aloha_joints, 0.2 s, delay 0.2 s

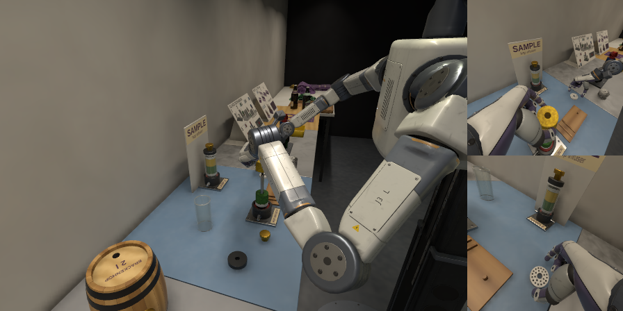R joints 49 65 -87 88 94 -17 0, 515 -316 43, -8 30 -95, 96 27 0, 41, tips 15 8 124, 15 86 125, 6 43 74, -10 40 66, -22 39 60. L joints 28 27 -39 117 51 -67 42, 459 -14 233, -24 -55 -80, -92 40 0, 27, tips 15 -18 124, 15 -74 125, 6 -45 62, -10 -43 55, -22 -42 51. Torso joints 873. Base. Camera 283 722 608, 32 -85 -42, -94 -34 -4
[0.487, 0.479, -0.689, 2.046, 0.890, -1.170, 0.737, 0.28, 0.015, -0.018, 0.124, 0.015, -0.074, 0.125, 0.006, -0.045, 0.062, -0.010, -0.043, 0.055, -0.022, -0.042, 0.051, 0.861, 1.127, -1.523, 1.533, 1.637, -0.291, 0.005, 0.43, 0.015, 0.008, 0.124, 0.015, 0.086, 0.125, 0.006, 0.043, 0.074, -0.010, 0.040, 0.066, -0.022, 0.039, 0.060, 0.873, 0.000, 0.000, 0.000]

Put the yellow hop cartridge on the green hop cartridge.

[0.471, 0.481, -0.695, 2.036, 0.883, -1.149, 0.723, 0.13, 0.016, -0.029, 0.122, 0.016, -0.062, 0.123, 0.006, -0.045, 0.062, -0.010, -0.043, 0.056, -0.021, -0.041, 0.051, 0.862, 1.127, -1.522, 1.533, 1.637, -0.291, 0.004, 0.43, 0.015, 0.008, 0.124, 0.015, 0.086, 0.125, 0.006, 0.043, 0.074, -0.010, 0.040, 0.066, -0.021, 0.039, 0.059, 0.873, 0.000, 0.000, 0.001]
